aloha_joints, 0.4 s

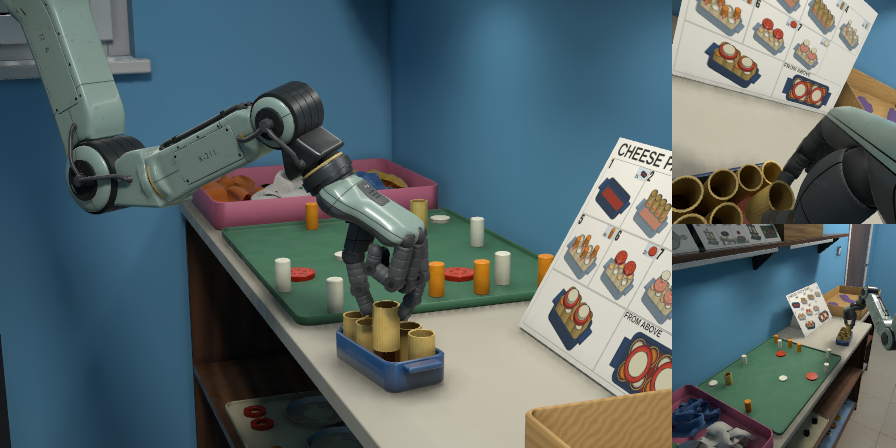R joints 80 15 99 10 -80 -17, 229 -560 100, -2 2 -100, 46 -89 -3, 15, tips 20 32 149, 21 79 150, 8 54 76, -13 51 67. Torso joints 755. Base. Camera -686 -1455 501, 66 71 -23, 73 -68 -2
[1.403, 0.269, 1.724, 0.178, -1.398, -0.288, 0.13, 0.020, 0.032, 0.149, 0.021, 0.079, 0.150, 0.008, 0.054, 0.076, -0.013, 0.051, 0.067, 0.755, 0.000, 0.000, 0.000]

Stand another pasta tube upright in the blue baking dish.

[1.401, 0.257, 1.719, 0.177, -1.380, -0.290, 0.01, 0.021, 0.042, 0.147, 0.022, 0.069, 0.147, 0.008, 0.054, 0.076, -0.013, 0.051, 0.067, 0.755, 0.000, 0.000, 0.000]
